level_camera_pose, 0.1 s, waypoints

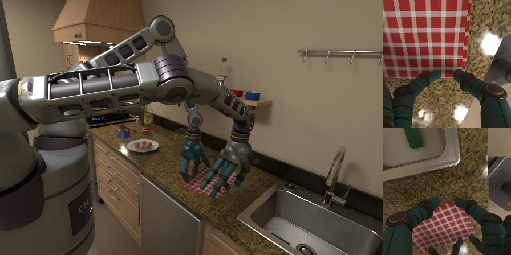R 241 553 856, 0 100 0, -84 0 -55, 35, tips 0 -33 232, 37 160 210, 0 30 234, -37 161 209. L 33 624 1016, -1 100 0, -54 0 -84, 29, tips 0 30 232, 37 -161 209, 0 -27 235, -37 -161 209. Camera 669, 2 31 95, 100 -7 0
R560638464500600500416500445035t500500500i500500500m500500500r500500500 L508656504499600500446500416029t500500500i500500500m500500500r500500500

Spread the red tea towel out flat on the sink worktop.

Ri500503497r500505495 L508659504500600500445500416028i500496496r500496496
